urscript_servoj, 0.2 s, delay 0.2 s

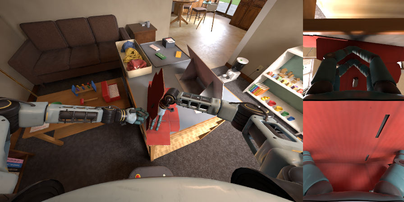R joints 58 34 -83 94 -103 59 56, 451 -25 826, 1 43 -90, -100 2 0, 112, tips 18 -95 112, 19 95 112, -19 93 114, -19 -94 113. L joints 84 46 -125 110 13 1 -34, 430 19 865, 24 -79 -56, 96 29 0, 0, tips 19 3 130, 19 -7 131, -19 -5 130, -19 5 130. Torso joints 718. Base. Head -3 53. Camera 128 -3 1414, 60 -3 -80, -5 -100 0
servoj([1.0151, 0.6013, -1.4456, 1.6440, -1.7960, 1.0246, 0.9826]) # right
rq_move(0) # right
set_thumb([0.018, -0.095, 0.112]) # right
set_index([0.019, 0.095, 0.112]) # right
set_middle([-0.019, 0.093, 0.114]) # right
set_ring([-0.019, -0.094, 0.113]) # right
servoj([1.4668, 0.7985, -2.1877, 1.9191, 0.2285, 0.0217, -0.5990]) # left
rq_move(255) # left
set_thumb([0.019, 0.003, 0.130]) # left
set_index([0.019, -0.007, 0.131]) # left
set_middle([-0.019, -0.005, 0.130]) # left
set_ring([-0.019, 0.005, 0.130]) # left
set_torso([0.718])
set_base([0.000, 0.000, 0.0000])
set_head([-0.0506, 0.9188])

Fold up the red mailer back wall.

servoj([1.0104, 0.5973, -1.4467, 1.6379, -1.7979, 1.0168, 0.9801]) # right
set_thumb([0.018, -0.092, 0.114]) # right
set_index([0.019, 0.094, 0.113]) # right
set_middle([-0.019, 0.095, 0.112]) # right
servoj([1.4826, 0.7782, -2.2015, 1.9157, 0.2346, 0.0088, -0.5893]) # left
set_thumb([0.019, -0.020, 0.115]) # left
set_index([0.019, 0.027, 0.105]) # left
set_middle([-0.019, 0.027, 0.106]) # left
set_ring([-0.019, -0.027, 0.106]) # left
set_base([0.000, 0.000, -0.0002])
